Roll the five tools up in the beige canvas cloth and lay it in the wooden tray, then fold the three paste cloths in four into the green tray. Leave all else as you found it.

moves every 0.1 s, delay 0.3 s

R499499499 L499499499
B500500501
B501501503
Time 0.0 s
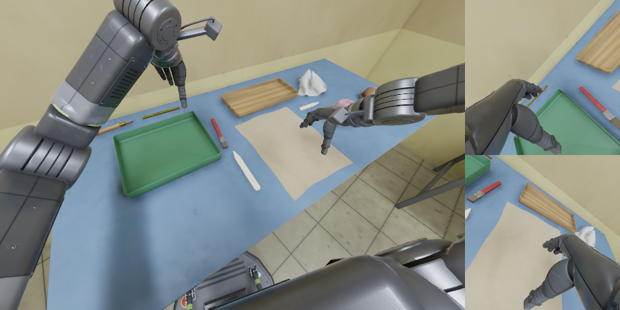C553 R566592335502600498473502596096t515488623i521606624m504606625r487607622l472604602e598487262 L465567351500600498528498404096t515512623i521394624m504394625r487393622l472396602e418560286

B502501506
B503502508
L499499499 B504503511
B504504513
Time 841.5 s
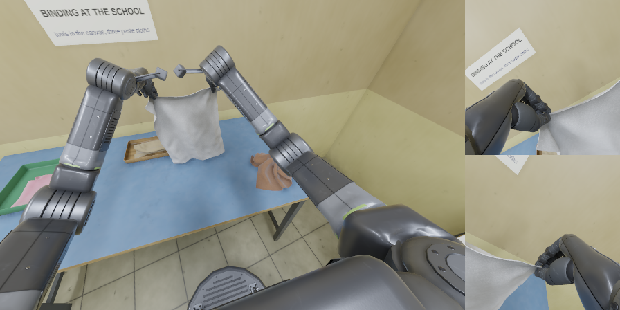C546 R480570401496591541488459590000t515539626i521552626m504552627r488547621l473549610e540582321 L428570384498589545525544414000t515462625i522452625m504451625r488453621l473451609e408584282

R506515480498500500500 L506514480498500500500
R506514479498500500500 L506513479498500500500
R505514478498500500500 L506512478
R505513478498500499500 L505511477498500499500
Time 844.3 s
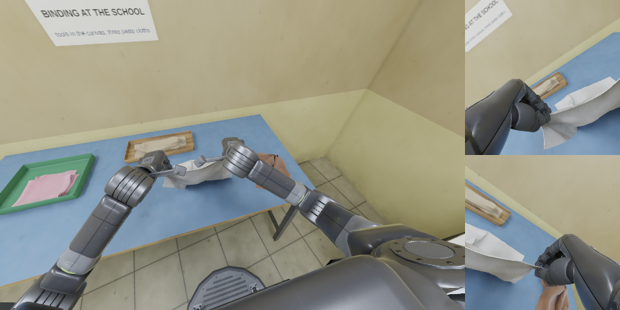C546 R495614349498597525487475596000t515539626i521553626m504552627r488547621l473549610e566616297 L443615331502595530527529408000t515461625i523452625m504451626r488453621l473451609e400616246

R505511485 L505511485498500500500
R503508489499500500500 L503508489
R502505492e504501497 L502505493499500500500
R501503496e503499500 L501502496
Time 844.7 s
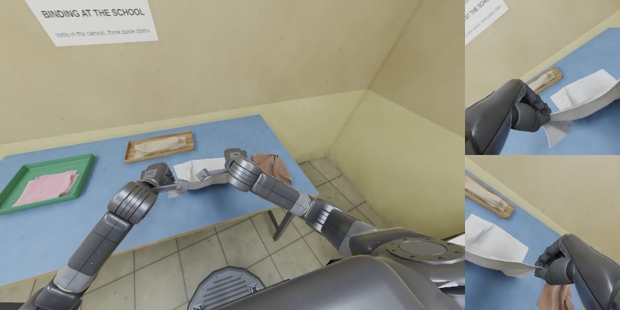C546 R497620342498597523487477596000t515539626i521553626m504552627r488547621l473549610e569619292 L445620324503596528527527407000t515461625i523452625m504451626r488453621l473451609e400619240

hold
hold
hold
hold
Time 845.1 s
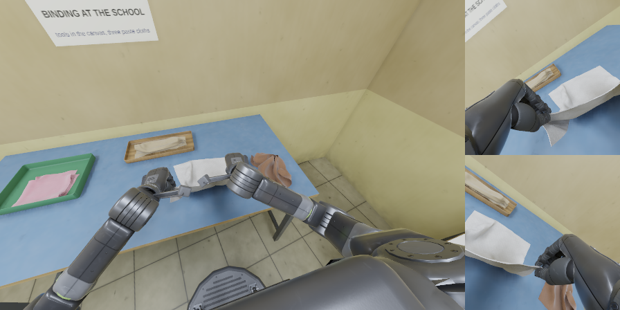C546 R497622340498597523487477596000t515539626i521553626m504552627r488547621l473549610e570619291 L445622322503596528527526407000t515461625i523452625m504451626r488453621l473451609e400619238

hold
R499500500 L500500501
hold
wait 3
R500501504 L499502504
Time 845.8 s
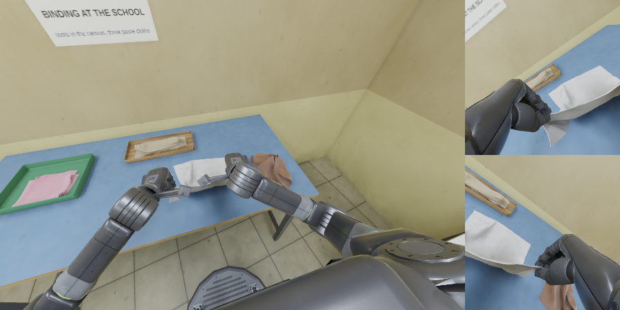C546 R497622340498597523487477596000t515539626i521553626m504552627r488547621l473549610e570619291 L445622323503596528527526407000t515461625i523452625m504451626r488453621l473451609e400619238

R499504509499500500500 L498505509499500500500
R497507516 L496508516
R495507519498500500500 L495509521498500499500
R495505522 L494507525
R495502523498500500500 L494503526498501499500
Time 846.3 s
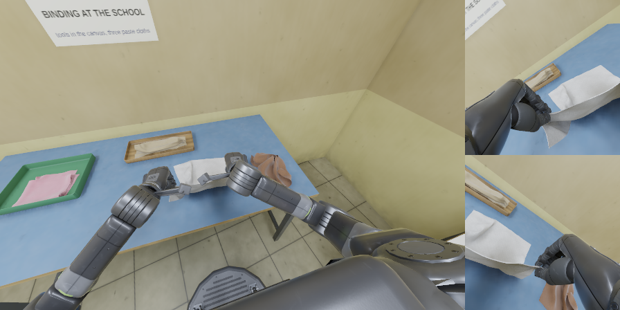C546 R496624344498598522487478597000t515539626i521553626m504552627r488547621l473549610e570619292 L444624326503596527527525407000t515461625i523452625m504451626r488453621l473451609e400619239

R495501523498500500500 L495501526
R496500523498500500500 L495500526499501500500
R496501522 L495501524499501500500
R497502523499500500500 L495502523498501499500
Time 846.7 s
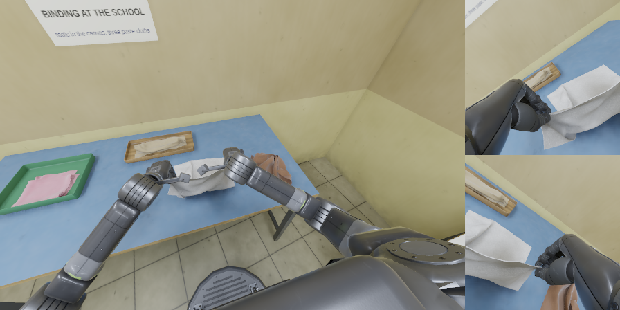C546 R494625353499598519487481597000t515539625i521553626m504552627r488547621l473549610e567617295 L442626336504597524526522406000t515461625i523452625m504451626r488453621l473451609e402618245

R497505522498500499500 L494503523
R497506522 L495505524499501499500e501492515
R496506522498500500500 L494506524499501500500
R496507523e493493510 L494506524498501500500
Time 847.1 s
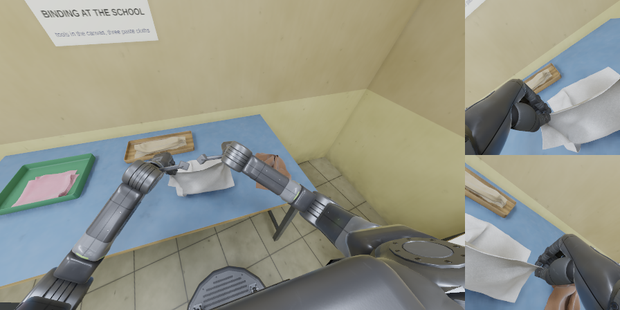C546 R493627362499599516487484598000t515539625i521553626m504552627r488547621l473549610e564615298 L440627346506598521525519405000t515461625i523452625m504451626r488453621l473451609e403616251

R496507522498500500500e493492510 L495506524
R497509521 L496507524499501499500
R496510520499500500500 L496508523499501500500
R496512519499500500500 L495510522498501500500
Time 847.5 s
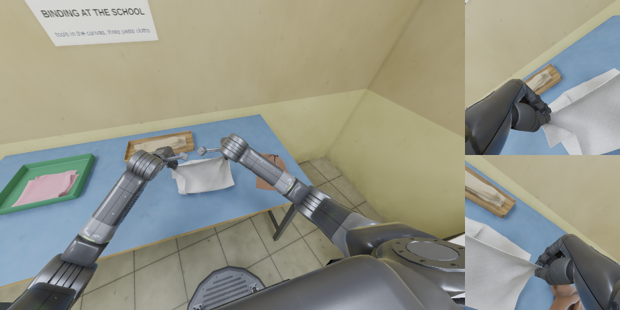C546 R491630371500599513487487598000t515539625i521553626m504552627r488547621l473549610e561612301 L438630355506598519524517404000t515461625i523452625m504451626r488453621l473451609e404612257

R496513517498500500500 L495512521
R497514517498500500500 L495514520498500499500
R497514517498500500500 L496516519
R497514517 L496516519498501499500
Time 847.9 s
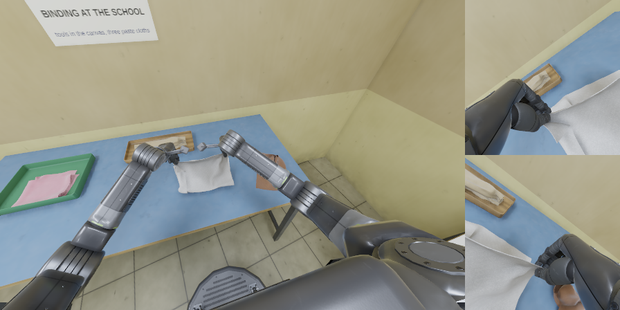C546 R490635379500599511486489599000t515539625i521553626m504552627r488547621l473549610e557611303 L436635365507598516523514404000t515461625i523452625m504451626r488453621l473451609e407610263

R497515516499500500500 L496515518
R497516516499500500500 L496515518499501500500
R497517514498500500500 L497517517499500500500
R498519512 L497519516498500500500
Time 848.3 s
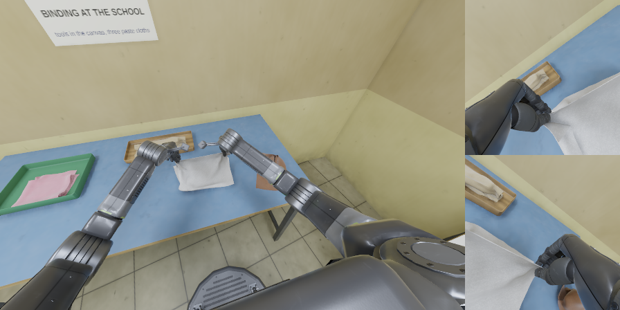C546 R488642385500600508486492599000t515539625i521553626m504552627r488547621l473549610e553609305 L434642372508599513522511403000t515461625i523452625m504451626r488453621l473451609e411607268

R497519511499500500500 L498520514
R497519511499500500500 L498521512499501500500
R497517509499500500500 L497519510499501500500
R499514507499500500500 L497515508
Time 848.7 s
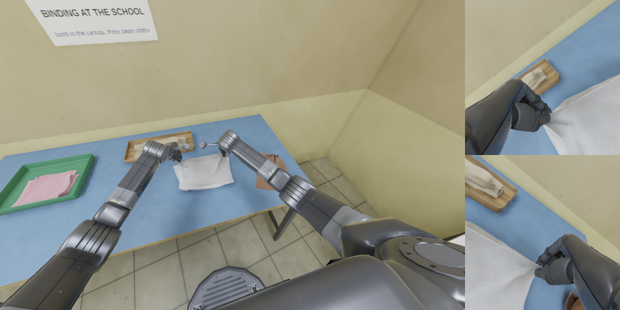C546 R487649390500600506486494599000t515539625i521553626m504552627r488547621l473549610e550608306 L433648378508599511522509403000t515461625i523452625m504451626r488453621l473451609e415605272

R500510504 L498510506
R500506502500500500500 L499506503500500500500
R501503500 L499503501
hold
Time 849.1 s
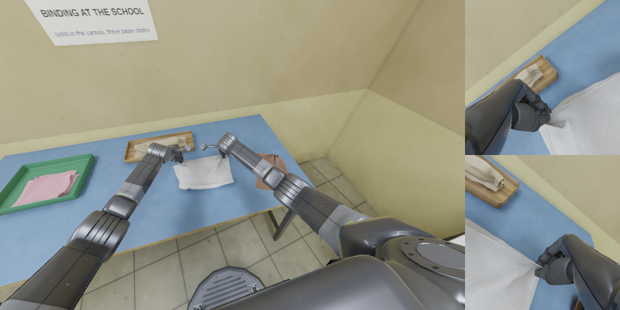C546 R486656394501600504486496599000t515539625i521553626m504552627r488547621l473549610e545607307 L432656383509599509521507402000t515461625i523452625m504451626r488453621l473451609e420602277

hold
L500498499
hold
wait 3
L500498498
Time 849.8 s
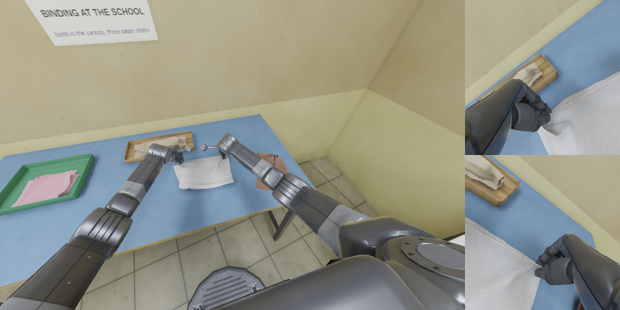C546 R487657395501600504486496599000t515539625i521553626m504552627r488547621l473549610e544607307 L432657383509599509521507402000t515461625i523452625m504451626r488453621l473451609e421601278

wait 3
L500501500
L499504502
L498506503501500500500
L498505503
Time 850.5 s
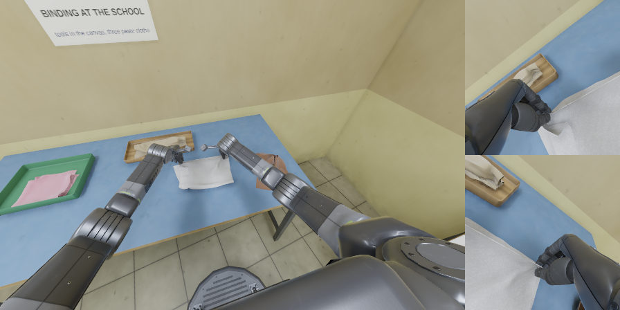C546 R487657395501600504486496599000t515539625i521553626m504552627r488547621l473549610e544607307 L432657383509599509521507402000t515461625i523452625m504451626r488453621l473451609e421601278

L499503501
L500500499501500500500
L500499498
hold
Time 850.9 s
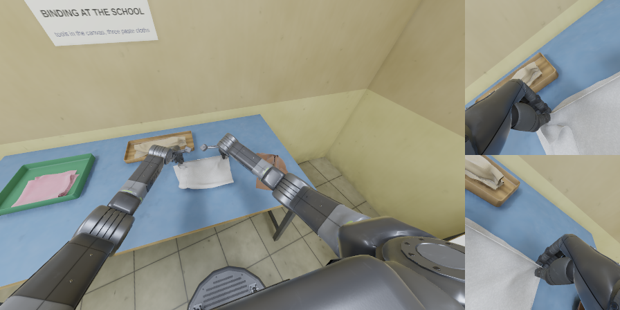C546 R487657395501600504486496599000t515539625i521553626m504552627r488547621l473549610e544607307 L431660385509599510521508402000t515461625i523452625m504451626r488453621l473451609e423600279

hold
hold
hold
Lt501484495i498508497m500504498r500499500l500499501
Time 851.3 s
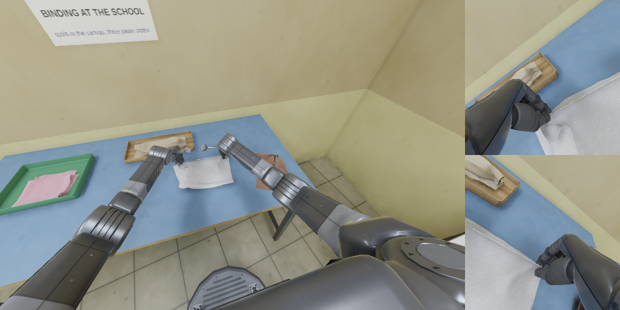C546 R487657395501600504486496599000t515539625i521553626m504552627r488547621l473549610e544607307 L431660385509599511521509403000t515461625i523452625m504451626r488453621l473451609e423601279

Lt501493497i499499499m500497499r499493501l498493501
Lt500506499i500488501m500488500r499484501l499484501
Lt500512500i499485500m500483501r500482500l499481500
Lt501513500i499483499m500487500r501486500l501488500
Lt500509500m500492500r501493499l501494499
Lt500503500i499495500r500498500
Lm500499500
